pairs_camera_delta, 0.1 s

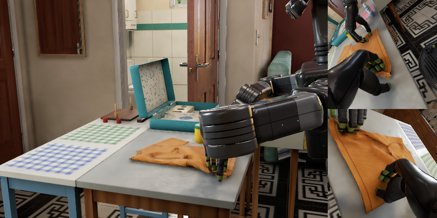R 215 151 1350, 0 98 21, -96 6 -28, 21, tips 16 29 123, 21 64 125, 4 65 125, -13 60 122, -27 62 109. L 178 198 1137, 2 97 24, -25 24 -94, 43, tips 15 -18 125, 21 -76 125, 4 -76 125, -13 -76 122, -28 -78 109. Base. Camera 460, -2 -98 -22

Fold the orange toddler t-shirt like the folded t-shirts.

R: position x=+1 y=+3 z=+1 rotation rx=+0.0 ry=+0.2 rz=-0.2 grip=+2 thumb thumb_x=-1 thumb_y=-1 thumb_z=+0 index index_x=+0 index_y=+0 index_z=+0 middle middle_x=+0 middle_y=+1 middle_z=+0 ring ring_x=+0 ring_y=+0 ring_z=+0 little little_x=+0 little_y=+1 little_z=+0 | L: position x=+1 y=-1 z=+3 rotation rx=+0.6 ry=+0.0 rz=-0.1 grip=-6 thumb thumb_x=+1 thumb_y=-7 thumb_z=-1 index index_x=+0 index_y=+3 index_z=+0 middle middle_x=+0 middle_y=+1 middle_z=+0 ring ring_x=+0 ring_y=+6 ring_z=+0 little little_x=+1 little_y=+6 little_z=+0 | base forward=+0 left=+0 turn_left=+0.0
